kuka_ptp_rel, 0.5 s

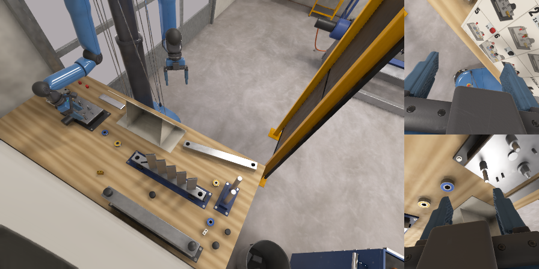R joints 53 0 99 15 -114 46, 302 -424 948, 3 34 -94, -100 8 0, 62. L joints -15 2 133 0 -112 -2, 452 113 1134, 36 -9 -93, -29 -96 -2, 94. Torso joints 843. Base. Camera 1209 -184 1884, -45 31 -84, 44 89 9

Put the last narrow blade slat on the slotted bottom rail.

R: PTP_REL {A1 0.18, A2 0.46, A3 -0.75, A4 -0.03, A5 0.10, A6 -0.22}
L: PTP_REL {A1 -0.47, A2 0.28, A3 -0.35, A4 -0.30, A5 -0.02, A6 0.27}
SET_base({forward 9.6, left 79.9, turn_left -11.36})
